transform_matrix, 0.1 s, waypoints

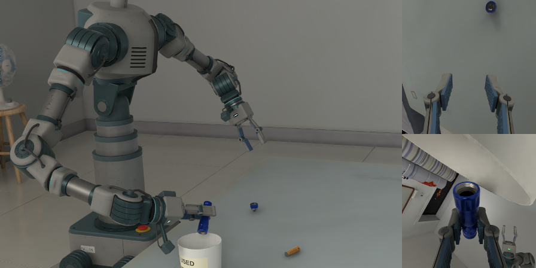R 455 -364 146, 63 73 -26, -72 42 -55, 20. L 421 165 190, 49 -9 -87, -86 13 -50, 48. Camera 1057 -1819 725, -37 90 -23, 93 37 -6
right matrix: 0.288 -0.719 0.632 0.455 -0.538 0.425 0.728 -0.364 -0.792 -0.550 -0.264 0.146; gripper: 0.020
left matrix: -0.154 -0.858 0.490 0.421 -0.988 0.125 -0.092 0.165 0.017 -0.498 -0.867 0.190; gripper: 0.048

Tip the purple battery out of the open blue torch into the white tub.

right matrix: 0.602 -0.485 0.635 0.455 -0.677 0.113 0.728 -0.364 -0.424 -0.867 -0.260 0.149; gripper: 0.000
left matrix: -0.154 -0.860 0.486 0.422 -0.988 0.124 -0.093 0.166 0.020 -0.495 -0.869 0.189
